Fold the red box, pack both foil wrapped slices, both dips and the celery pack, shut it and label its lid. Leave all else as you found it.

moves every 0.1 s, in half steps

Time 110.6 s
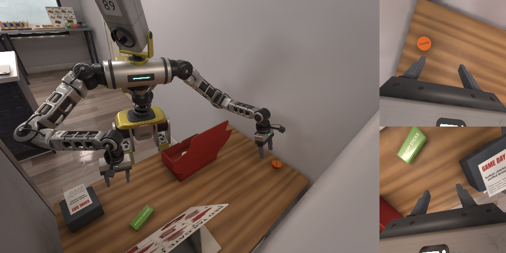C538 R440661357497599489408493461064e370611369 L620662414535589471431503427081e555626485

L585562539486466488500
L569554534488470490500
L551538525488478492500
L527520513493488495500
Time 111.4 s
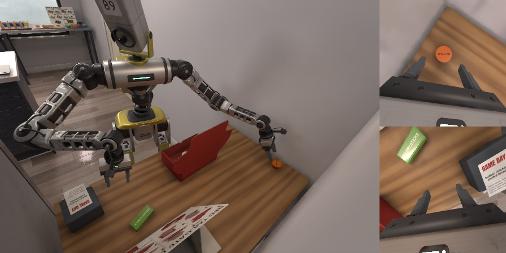C538 R440661357497599489408493461064e370611369 L634673421547584471447500415081e553629484

L517524485
L536546473
L538552473
L533546480
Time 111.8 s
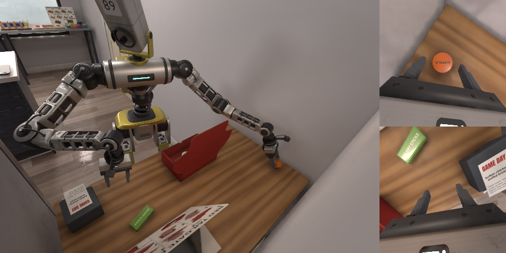C538 R440661357497599489408493461064e370611369 L640682417546584471447500415081e555627473

L522534486
L515522491
L508510497
hold
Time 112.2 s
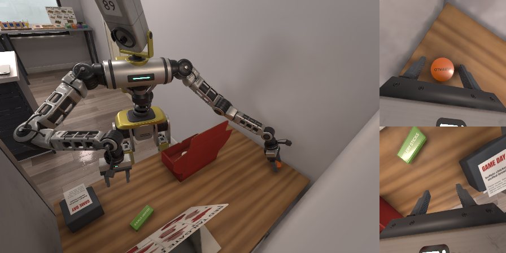C538 R440661357497599489408493461064e370611369 L643686415547584471447500415081e556624465

hold
L500500500500500500460
L500500500500500500460
L500500500500500500460
L500500500500500500488
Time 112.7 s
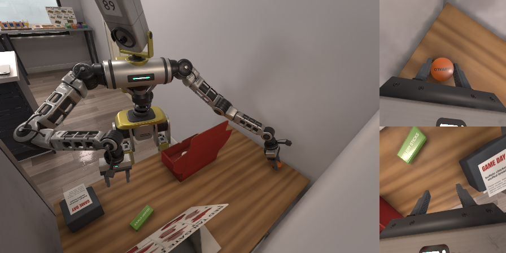C538 R440661357497599489408493461064e370611369 L643686415547584471447500415049e556624465

hold
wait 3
R522508488500522498503 L486476511
R546516473497546496506 L468450522
R565520466497558496500 L446452536505502503500
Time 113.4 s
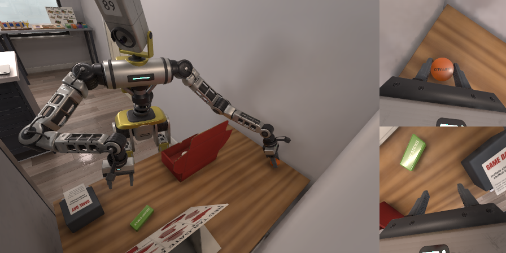C538 R445663355496599489403494477070e375614368 L640681417547584472447501415049e555627473

R579522457495568497500 L424466551510506508500
R587526451495572495500 L414474561512508512500
R587528451495572493500 L410476563513508514500
R574528458495564495500 L408476562515508514500
